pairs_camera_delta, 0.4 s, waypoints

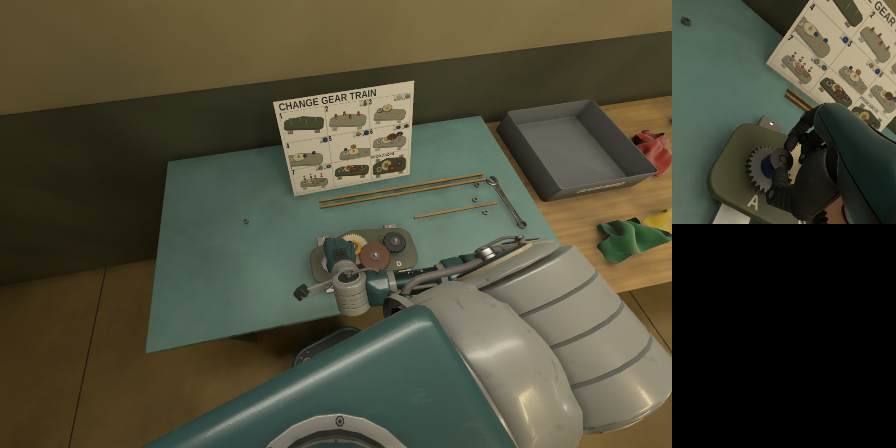R -11 100 730, -4 31 95, -19 -94 30, 12, tips 17 28 107, 17 65 108, 6 45 64, -10 42 57, -22 41 52. Base. Camera 1614, 0 -45 -90

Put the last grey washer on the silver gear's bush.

position x=+0 y=+0 z=+2 rotation rx=-3.6 ry=+0.6 rz=-0.3 grip=-12 thumb thumb_x=+0 thumb_y=+2 thumb_z=-1 index index_x=+1 index_y=-4 index_z=-2 middle middle_x=+0 middle_y=+0 middle_z=+0 ring ring_x=+0 ring_y=+0 ring_z=+0 little little_x=+0 little_y=+0 little_z=+0 | base forward=+0 left=+0 turn_left=+0.0
